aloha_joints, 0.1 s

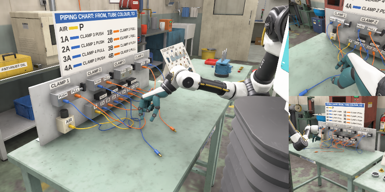R joints -8 32 120 33 -62 41, 433 -278 93, 12 45 -88, 96 -27 -1, 14, tips 15 26 124, 15 67 125, 7 44 74, -10 40 66, -21 39 60. Torso joints 389. Base. Camera 353 537 528, 10 -92 -38, -99 -11 1
[-0.147, 0.556, 2.101, 0.579, -1.081, 0.716, 0.15, 0.015, 0.026, 0.124, 0.015, 0.067, 0.125, 0.007, 0.044, 0.074, -0.010, 0.040, 0.066, -0.021, 0.039, 0.060, 0.389, 0.000, 0.000, 0.000]

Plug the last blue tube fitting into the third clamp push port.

[-0.163, 0.614, 2.099, 0.757, -1.055, 0.556, 0.14, 0.015, 0.026, 0.124, 0.015, 0.068, 0.125, 0.006, 0.044, 0.074, -0.010, 0.041, 0.066, -0.021, 0.039, 0.059, 0.389, 0.000, 0.000, 0.000]
